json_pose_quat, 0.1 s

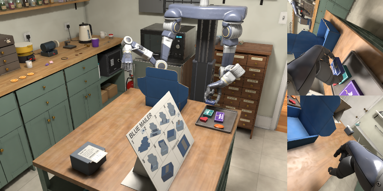R 421 -376 1049, 15 9 -99, 84 51 17, 22, tips 15 21 125, 15 73 125, 6 43 74, -10 40 66, -21 39 60. L 399 191 957, 46 -3 -89, 6 100 0, 33, tips 15 -12 124, 15 -77 125, 7 -44 67, -9 -40 59, -21 -40 54. Base. Camera 1801 470 1685, -79 -42 -45, -47 88 -2
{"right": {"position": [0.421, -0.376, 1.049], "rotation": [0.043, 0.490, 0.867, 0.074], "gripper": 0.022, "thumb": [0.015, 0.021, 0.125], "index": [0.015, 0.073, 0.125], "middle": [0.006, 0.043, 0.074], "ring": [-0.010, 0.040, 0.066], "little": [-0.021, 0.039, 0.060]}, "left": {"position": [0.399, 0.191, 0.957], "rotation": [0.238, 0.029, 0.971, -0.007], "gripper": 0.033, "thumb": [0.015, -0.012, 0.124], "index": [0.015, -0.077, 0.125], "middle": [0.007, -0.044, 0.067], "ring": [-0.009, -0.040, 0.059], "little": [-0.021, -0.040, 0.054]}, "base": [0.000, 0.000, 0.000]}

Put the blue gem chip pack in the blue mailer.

{"right": {"little": [-0.022, 0.040, 0.059]}, "left": {"position": [0.428, 0.152, 0.972], "rotation": [0.242, 0.023, 0.970, -0.005], "gripper": 0.018, "thumb": [0.016, -0.028, 0.122], "index": [0.017, -0.060, 0.122], "middle": [0.006, -0.044, 0.065], "ring": [-0.010, -0.041, 0.058], "little": [-0.021, -0.041, 0.052]}}
